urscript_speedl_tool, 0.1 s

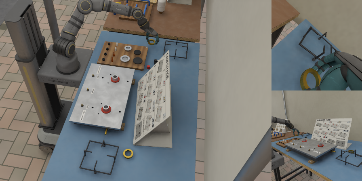R 141 1197 1458, 0 100 0, 91 0 -41, 39, tips 13 11 105, 20 63 106, 6 63 105. Base. Camera 1229, 2 76 65, 100 -3 0

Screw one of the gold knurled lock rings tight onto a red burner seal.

speedl(in_tool([-0.005, -0.002, -0.017, 0.00, 0.00, 0.00]), a=5)
rq_move(177)
set_thumb([0.000, 0.000, 0.000])
set_index([0.000, 0.000, 0.000])
set_middle([0.000, 0.000, 0.000])
set_base([0.000, 0.000, 0.00])
